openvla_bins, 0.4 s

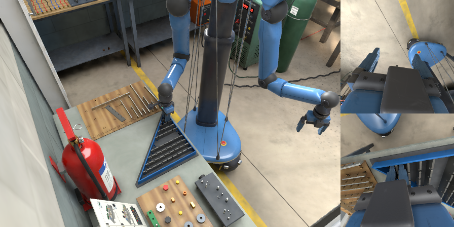R -22 25 1459, 2 65 76, 51 65 -57, 13. L 710 85 1287, 2 65 76, -99 -12 12, 94. Base. Camera 1154, -2 -65 -76

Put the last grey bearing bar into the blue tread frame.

128 113 110 128 128 128 35 128 113 110 128 128 128 255 128 128 128
